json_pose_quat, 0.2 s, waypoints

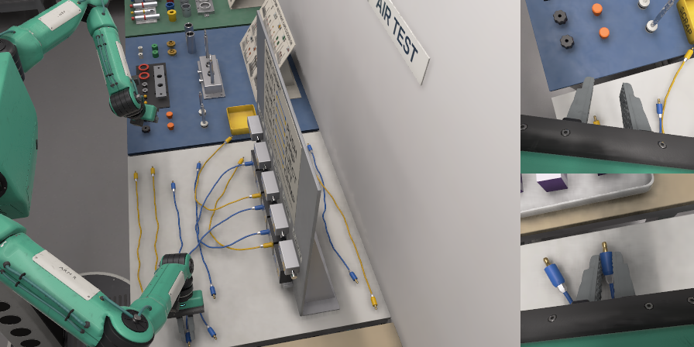R 455 -344 17, 0 -57 -82, -100 1 -1, 13. L 417 358 201, 24 52 -82, 90 -43 0, 32. Base. Camera 540 -935 1355, 13 64 -76, 98 -19 0
{"right": {"position": [0.455, -0.344, 0.017], "rotation": [0.212, 0.669, -0.680, 0.213], "gripper": 0.013}, "left": {"position": [0.417, 0.358, 0.201], "rotation": [0.160, -0.806, -0.511, -0.253], "gripper": 0.032}, "base": [0.000, 0.000, 0.000]}

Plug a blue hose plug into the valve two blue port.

{"right": {"position": [0.448, -0.338, 0.035], "rotation": [0.211, 0.669, -0.680, 0.213], "gripper": 0.000}, "left": {"position": [0.417, 0.359, 0.201], "rotation": [0.159, -0.808, -0.508, -0.254], "gripper": 0.033}}
